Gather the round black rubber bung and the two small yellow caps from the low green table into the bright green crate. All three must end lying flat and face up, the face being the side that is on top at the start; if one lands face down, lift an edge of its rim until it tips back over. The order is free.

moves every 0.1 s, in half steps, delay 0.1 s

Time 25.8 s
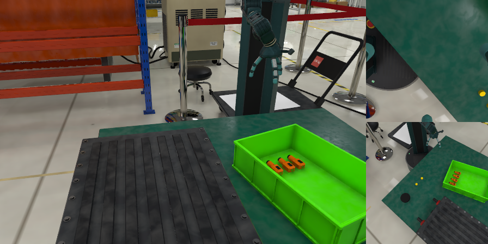C527 R602611586503600496417500444148t500416653i573542653m427542653e587538642

hold
R498498489498496502500t500506500i495497500m505497500
R494496472493488503500t500512500i490494500m510494500
R489494455491480504500t500511500i490494500m510494500
R486490440487472503500t500509500i491495500m509495500
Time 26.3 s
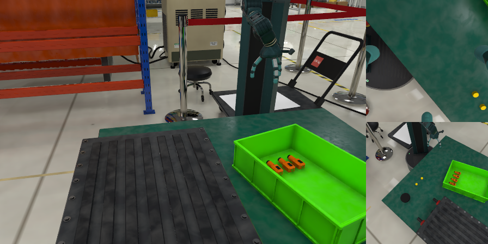C527 R601610582502600493420497440133t500425653i565537653m435537653e587538640

R487488430485468505500t500506500i491495500m509495500
R485486427484468507500t500505500i491495500m509495500
R483484427484466507500t500505500i491495500m509495500
R483480429484466507500t500507500i491495500m509495500
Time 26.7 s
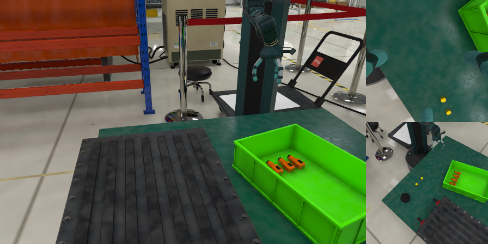C527 R598608567501598482437487424111t500434653i554531653m446531653e587537630

R483478429482466506500t500508500i497498500m503498500
R485478429482468506500t500508500i496498500m504498500
R485476429484468507500t500501500i499500500m501500500
R484474431484466507500t500505500i487492499m513492499
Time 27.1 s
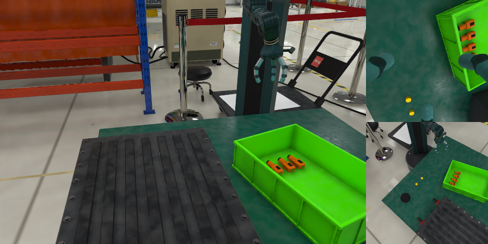C527 R595603551502596471458474413095t500443653i548528653m452528653e587535619

R484472431482466506500t500499500i498499500m502499500
R484472433482466506500t500503500
R484470433484468507500t500502500i505503500m495503500
R483466435485468505500
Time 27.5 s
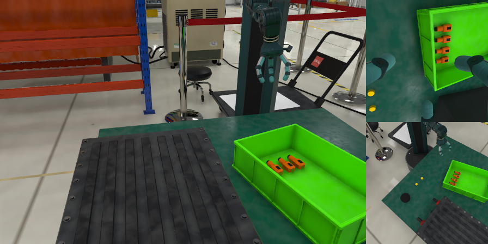C527 R591597536507591460482462409089t500444653i544526653m456526653e586532610

R485464435485466505500
R483462435482466506500
R485460435482468506500
R485460435482468506500
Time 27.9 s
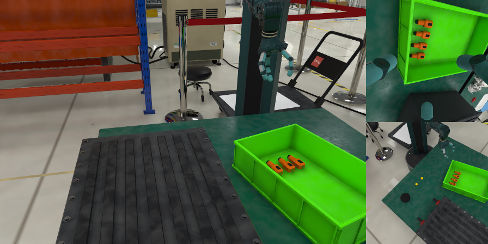C527 R588589522515587452506451413090t500446653i546527653m454527653e585528601

R485460437484468507500
R484460441484468507500
R488466450487474505500
R492474463489482504500
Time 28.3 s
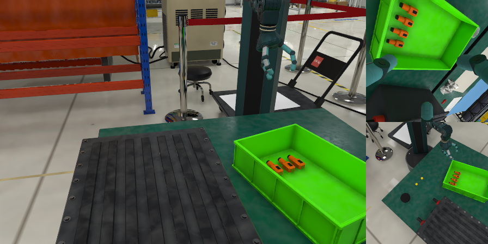C527 R585581509523582447528442423090t500446653i546527653m454527653e583522593

R494484480493488503500
R497494493
hold
hold
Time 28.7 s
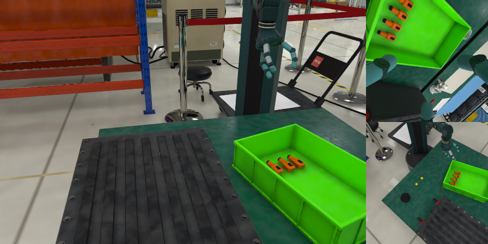C527 R585578505526580446534440428090t500446653i546527653m454527653e582520589

hold
R500506500e500506500
R500516500e500516500
R500528500e500528500
R500536500e500538500
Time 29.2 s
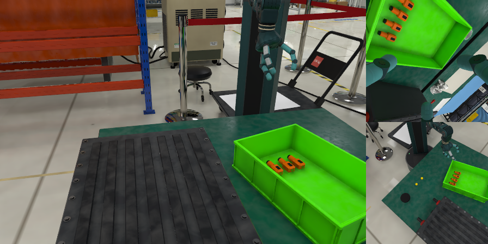C527 R585580505526580446534440428090t500446653i546527653m454527653e582521589

R500546500e500542500
R500554500e500542500
R500548500e500542500
R500542500e500542500
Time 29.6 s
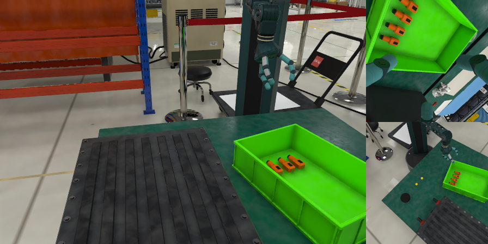C527 R585591505526580446534440428090t500446653i546527653m454527653e582529589

R500540500e500542500
R500542500e500542500
R500544500e500542500
R500542500e500542500
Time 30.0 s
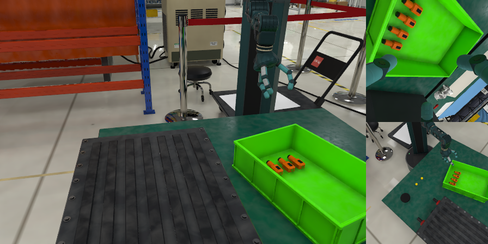C527 R585600505526580446534440428090t500446653i546527653m454527653e582538589

R500542500e500542500
R500540500e500542500
R500540500e500542500
R500542500e500542500
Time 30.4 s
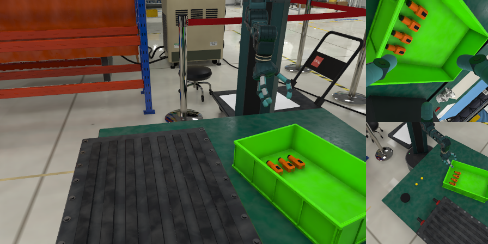C527 R585609505526580446534440428090t500446653i546527653m454527653e582547589

R500542500e500542500
R500540500e500542500
R500538500e500542500
R500540500e500542500
